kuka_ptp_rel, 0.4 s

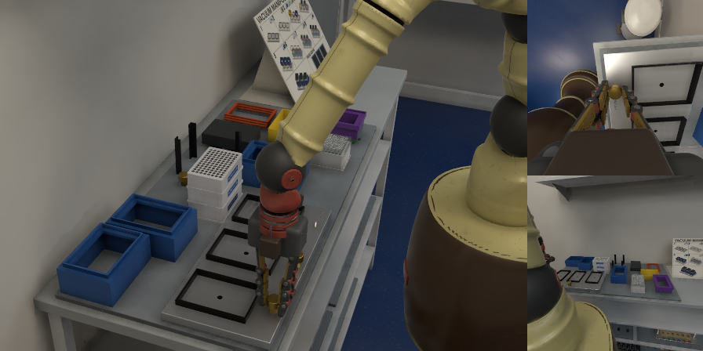R joints -28 11 37 99 0 33 -46, 475 238 927, 0 0 -100, 96 -27 0, 26. Torso joints 262. Base. Camera 443 1133 1752, 5 -84 -53, -100 -8 3

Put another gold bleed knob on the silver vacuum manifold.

PTP_REL {A1 -0.09, A2 -0.15, A3 0.15, A4 0.02, A5 -0.12, A6 -0.23, A7 48.24}
GRIP(20.8)
